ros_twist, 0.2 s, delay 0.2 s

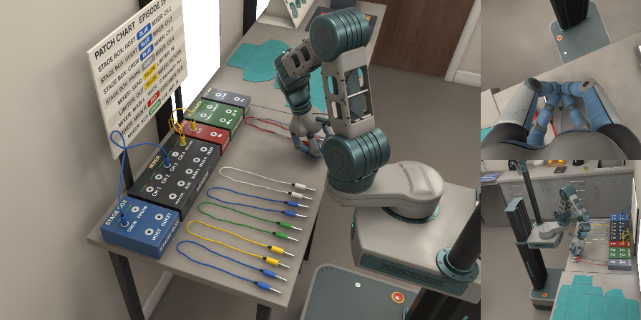R 326 -165 875, -39 -6 -92, 85 35 -39, 10, tips 0 -14 157, 14 0 157, 0 14 158, -15 0 157. Base. Camera 215 845 1758, 24 -69 -68, -94 -35 2

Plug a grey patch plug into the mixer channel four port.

twist: {linear: {x: -0.026, y: 0.020, z: 0.001}, angular: {x: 0.00, y: 0.00, z: 0.00}}
gripper: {position: 0.010}
thumb: {thumb_x: 0.000, thumb_y: 0.000, thumb_z: 0.000}
index: {index_x: 0.000, index_y: 0.000, index_z: 0.000}
middle: {middle_x: 0.000, middle_y: 0.000, middle_z: 0.000}
ring: {ring_x: 0.000, ring_y: 0.000, ring_z: 0.000}
cmd_vel: {linear: {x: 0.000, y: 0.000}, angular: {z: 0.00}}
